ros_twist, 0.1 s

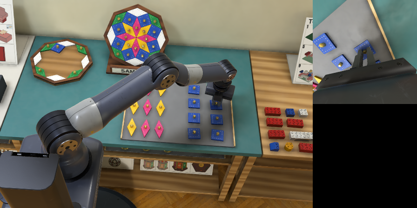R 452 -545 30, 10 -2 -99, -25 -97 0, 14. Base. Camera -560 -291 1296, 61 0 -79, 5 -100 4

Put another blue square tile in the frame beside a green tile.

twist: {linear: {x: 0.000, y: 0.000, z: 0.000}, angular: {x: 0.00, y: 0.00, z: 0.00}}
gripper: {position: 0.000}
cmd_vel: {linear: {x: 0.000, y: 0.000}, angular: {z: 0.00}}
